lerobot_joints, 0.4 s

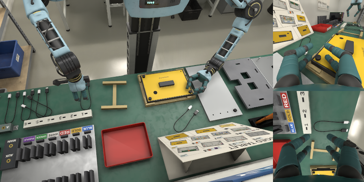R joints 75 90 -98 113 81 -69 -155, 364 -418 940, -1 0 -100, -100 1 1, 42, tips 19 -30 131, 19 29 131, -19 29 131, -19 -29 131. L joints 34 61 -96 89 -142 -43 -82, 402 162 865, 52 -84 -17, -85 -53 0, 27, tips 19 22 131, 19 -21 131, -19 -26 132, -19 26 132. Torso joints 799. Base. Camera 797 -282 1631, -49 15 -86, 22 98 5
{"right_j1.pos": 74.7, "right_j2.pos": 89.8, "right_j3.pos": -97.8, "right_j4.pos": 112.6, "right_j5.pos": 81.1, "right_j6.pos": -69.3, "right_j7.pos": -155.3, "right_grip.pos": 38, "right_thumb_x.pos": 18.8, "right_thumb_y.pos": -29.5, "right_thumb_z.pos": 131.2, "right_index_x.pos": 18.6, "right_index_y.pos": 29.0, "right_index_z.pos": 131.0, "right_middle_x.pos": -18.6, "right_middle_y.pos": 29.1, "right_middle_z.pos": 130.9, "right_ring_x.pos": -18.6, "right_ring_y.pos": -29.1, "right_ring_z.pos": 131.3, "left_j1.pos": 34.2, "left_j2.pos": 60.9, "left_j3.pos": -96.5, "left_j4.pos": 88.6, "left_j5.pos": -141.9, "left_j6.pos": -43.0, "left_j7.pos": -81.9, "left_grip.pos": 24, "left_thumb_x.pos": 18.6, "left_thumb_y.pos": 21.7, "left_thumb_z.pos": 130.8, "left_index_x.pos": 18.6, "left_index_y.pos": -21.3, "left_index_z.pos": 130.7, "left_middle_x.pos": -18.6, "left_middle_y.pos": -26.2, "left_middle_z.pos": 131.8, "left_ring_x.pos": -18.6, "left_ring_y.pos": 26.3, "left_ring_z.pos": 131.8, "t1.pos": 798.8, "forward.pos": 0.0, "left.pos": 0.0, "turn_left.pos": 0.0}

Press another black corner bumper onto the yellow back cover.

{"right_j1.pos": 74.7, "right_j2.pos": 89.8, "right_j3.pos": -97.8, "right_j4.pos": 112.6, "right_j5.pos": 81.1, "right_j6.pos": -69.3, "right_j7.pos": -155.3, "right_grip.pos": 38, "right_thumb_x.pos": 18.8, "right_thumb_y.pos": -29.2, "right_thumb_z.pos": 130.6, "right_index_x.pos": 18.6, "right_index_y.pos": 29.4, "right_index_z.pos": 131.1, "right_middle_x.pos": -18.6, "right_middle_y.pos": 29.4, "right_middle_z.pos": 130.9, "right_ring_x.pos": -18.6, "right_ring_y.pos": -29.4, "right_ring_z.pos": 131.3, "left_j1.pos": 34.6, "left_j2.pos": 61.8, "left_j3.pos": -96.3, "left_j4.pos": 90.4, "left_j5.pos": -141.9, "left_j6.pos": -42.1, "left_j7.pos": -81.9, "left_grip.pos": 24, "left_thumb_x.pos": 18.6, "left_thumb_y.pos": 21.9, "left_thumb_z.pos": 130.9, "left_index_x.pos": 18.6, "left_index_y.pos": -21.4, "left_index_z.pos": 130.7, "left_middle_x.pos": -18.6, "left_middle_y.pos": -22.9, "left_middle_z.pos": 131.2, "left_ring_x.pos": -18.6, "left_ring_y.pos": 22.1, "left_ring_z.pos": 131.1, "t1.pos": 798.8, "forward.pos": 0.0, "left.pos": 0.1, "turn_left.pos": 0.0}
